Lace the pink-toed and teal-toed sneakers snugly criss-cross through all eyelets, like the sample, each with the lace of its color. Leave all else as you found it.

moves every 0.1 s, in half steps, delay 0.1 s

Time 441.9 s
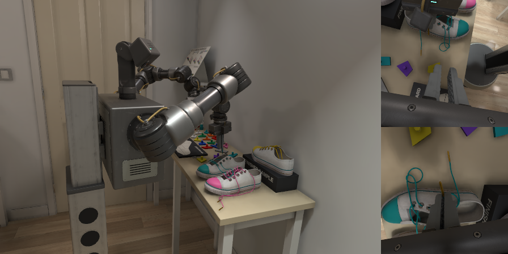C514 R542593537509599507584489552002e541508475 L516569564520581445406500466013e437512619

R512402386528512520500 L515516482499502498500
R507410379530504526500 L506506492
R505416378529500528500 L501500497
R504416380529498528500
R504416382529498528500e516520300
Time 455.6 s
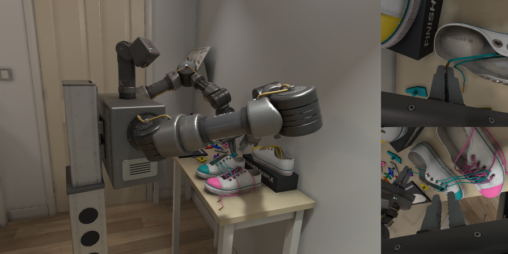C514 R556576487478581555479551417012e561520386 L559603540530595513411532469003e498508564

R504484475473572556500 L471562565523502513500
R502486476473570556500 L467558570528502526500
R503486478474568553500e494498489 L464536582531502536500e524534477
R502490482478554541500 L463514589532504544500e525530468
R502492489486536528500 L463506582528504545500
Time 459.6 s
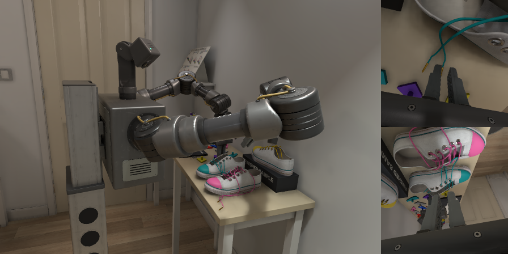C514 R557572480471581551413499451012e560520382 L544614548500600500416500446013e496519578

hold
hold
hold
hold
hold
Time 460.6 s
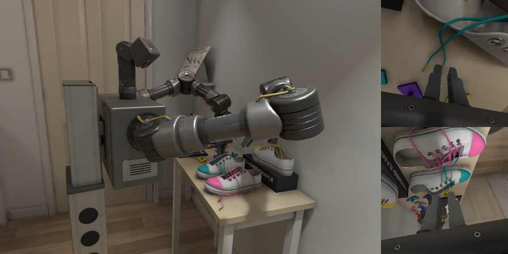C514 R557572480471581551413499451012e560520382 L544614548500600500416500446013e496519578

hold
hold
hold
hold
hold
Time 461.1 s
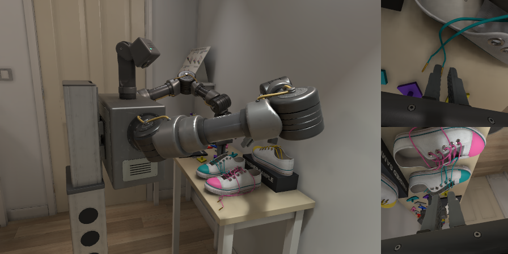C514 R557572480471581551413499451012e560520382 L544614548500600500416500446013e496519578

hold
hold
L498526505500498500500
L495550510
L495556510500498500500
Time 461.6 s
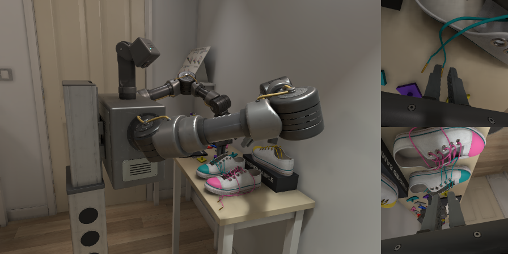C514 R557572480471581551413500451012e560520382 L544616549500600500416500446013e496520579

L499538504
L500520500
L499508498
L500504500
hold
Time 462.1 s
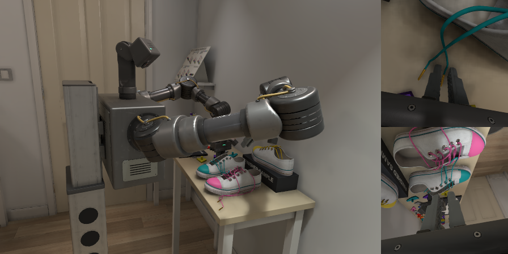C514 R557572480471581551413499451012e560520382 L544623550500600500416500445012e498526580

L500504500500500500488
hold
hold
hold
hold
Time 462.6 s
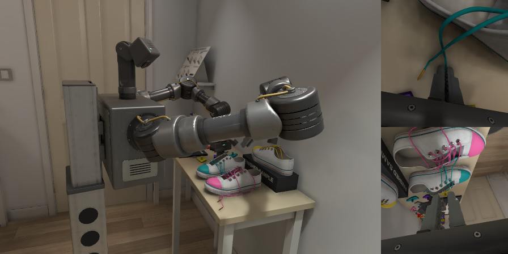C514 R557572480471581551413499451012e560520382 L544623549500600500416500445003e498526580

L500498500
L500490500
L500478500
L500472500
L500478500
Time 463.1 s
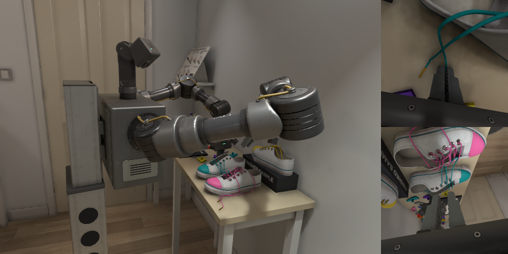C514 R557572480471581551413499451012e560520382 L544621550500600500416500445003e497525580

hold
hold
hold
R500498500499500498500 L499486498
R500498500 L499466498500504500500
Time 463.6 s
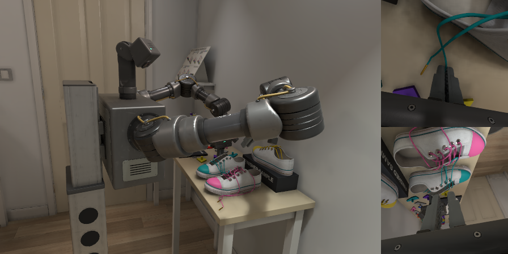C514 R557572480471581551413499451012e560520382 L544619550500600500416500445003e497523580

L502438493501522496500e486448490
L505418490504544492500
L507404483509572489500
R500500500 L506398481511590488500
L498398482509600489500
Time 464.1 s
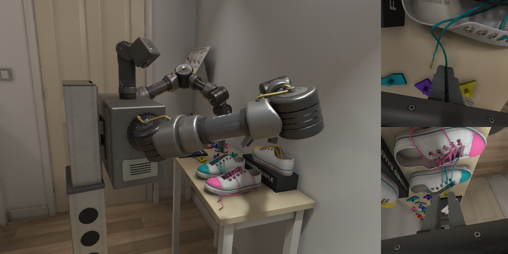C514 R557572480471581551413500451012e560520382 L545602547506600503403507477003e493511578

L485402488504600488500e441422507
L467412496494596487500e422434539
L450418502485594488500
L441420505480592486500
L438420504479594482500
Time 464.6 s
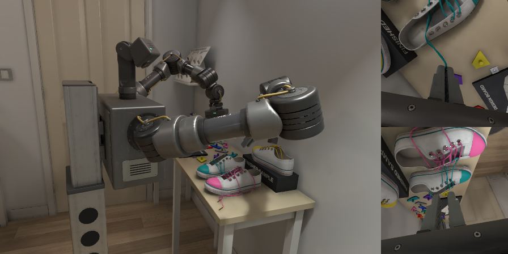C514 R558572480471581551413500451012e560520382 L538580545516598491418518554003e478494582

L438418504479592475500
L438418504481592470500e392494573
L439416506483588463500e391500565
L439414512484586459500e392508560
L445404529484580453500e388518557
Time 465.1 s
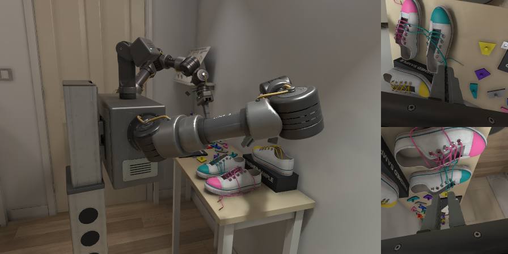C514 R558572480471581551413500451012e560520382 L523560546521590462484541590003e452491600

L449392549484576446500e385524554
L454384562486570441500e388528544
L454378569489566436500e398528535
L454376571489562432500
L456374570491560429500
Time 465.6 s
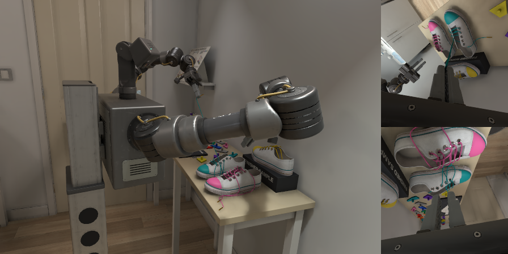C514 R557572480471581551413500451012e560520382 L511533559530572438556540573003e425496612

L456376570492554427500
L459382567495546430500
L466404554495530447500
L476430540493516468500
L486458522493506485500
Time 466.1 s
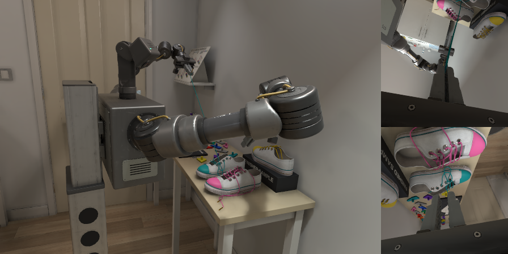C514 R557572480471581551413500451012e560520382 L501506575537550422590503544003e410503616

L494476513
L498488507497502499500
hold
hold
hold
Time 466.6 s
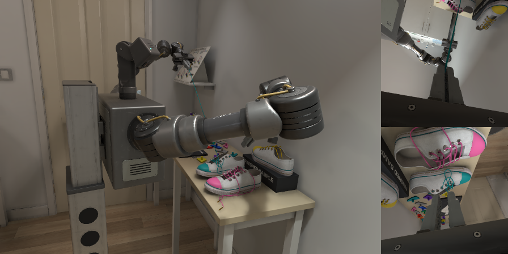C514 R558572480471581551413500451012e560520382 L500501577537546419591500542003e410503616

hold
hold
hold
hold
L504510482503498501500
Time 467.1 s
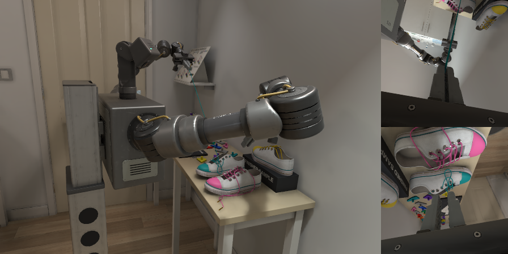C514 R558572480471581551413500451012e560520382 L500501577537546419591500542003e410503616

L514522459508498504500
L527542425515498507500
L538556400520498510500e533470485
L546570381525496511500e547458476
L549574376525496511500e561452469
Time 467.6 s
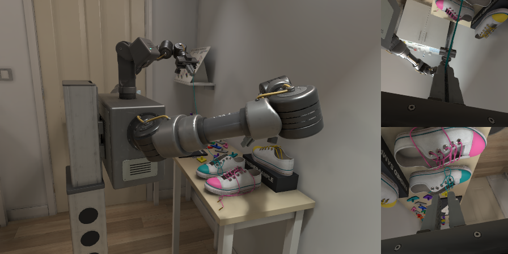C514 R557572480471581551413500451012e560520382 L506510562535556425590501543003e413501615

L545578379527496512500
L539584392528496514500
L528604421530498515500
L516626448536498517500e573456448
L506640473541500520500e574458443
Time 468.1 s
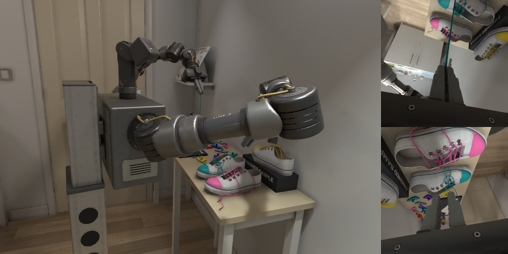C514 R558572480471581551413500451012e560520382 L515532537529576442589500546003e430489606

L500648487543500521500e582462436
L497650491544500523500
L500646494544498523500
R500500500 L508640497546498524500
L518632502548496524500e632500385
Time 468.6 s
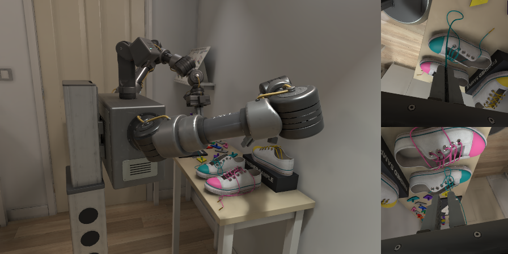C514 R557572480471581551413500451012e560519382 L516567534513596473589501546003e452481590

L532618508551496525500e634510368
L544602512551494525500e630528354
L560584514549494526500e624546350
L569568510546496524500e616570357
L562552502539498521500e594578386
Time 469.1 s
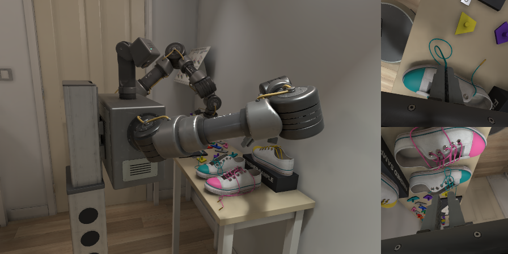C514 R557572480471581551413500451012e560520382 L526593536492599514587500550003e484486559

L547540495528500514500e569574417
L528526495515500507500e541552452
L513516495508500504500e523532480
hold
L501502497
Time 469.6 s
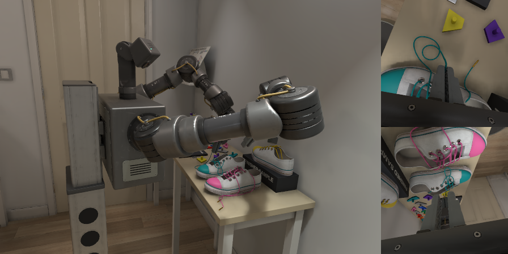C514 R557572480471581551413500451012e560520382 L534601535482593531587500550003e499501541

hold
hold
hold
L499502498500502500509
L500504494e506510504
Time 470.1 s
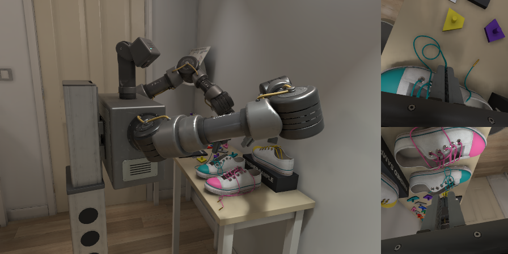C514 R557572480471581551413500451012e560520382 L534601535482593531587500550003e500502541

L502506489e508516506
L504506488e510518503
L505506490
L507504489
L506504487
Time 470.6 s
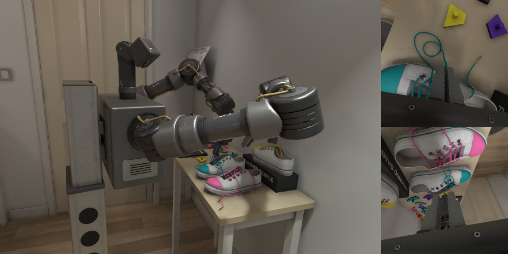C514 R558572480471581551413500451012e560520382 L535602533482593531587500549003e501505541

L504506488497500497500
L504508492487500487500
L501508497476502479500
L501506502468502473500
R498500505 L500506500467502471500
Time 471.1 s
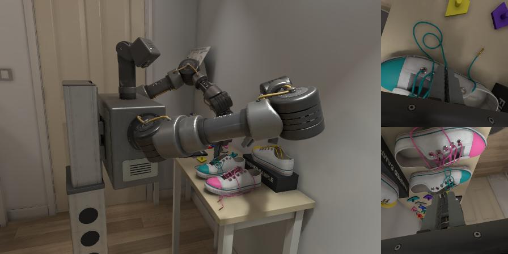C514 R558572480471581551413500451012e560520382 L536604531491597522587497549003e500504547

R496506512499500498500 L501504497466502469500
R491514522498500494500 L502504495467502471500
R481526544495500491500 L503502497465504472500
R472538567494500487500 L501502497465504472509
R465548584493502485500 L502502499465506472500
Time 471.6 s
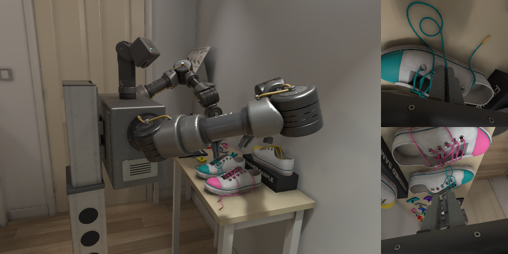C514 R555575486474583549413502451012e561519386 L537605530516599494587489549004e492506574

R461552591492502484500e521486611 L502502499466506474500
R462552593492502484500e515484624 L501502497464506476500
R462554593492500484500 L501502497465506478500
R464552586492500484500 L501502497463506479500e446564584
R468546579493502485500 L501502497466506480500
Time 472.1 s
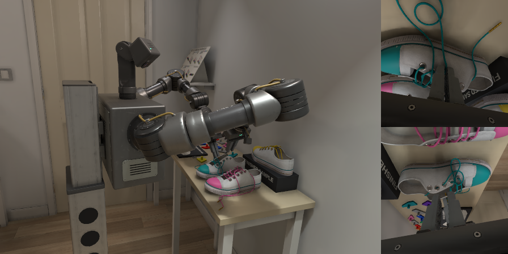C514 R546588508486589544413511451012e566517413 L537605530535587466586485549004e481517597

R476534559494502489500 L500502500477504487500
R483522537
R491508518499500496500
hold
R500500500 L499500498500500500500
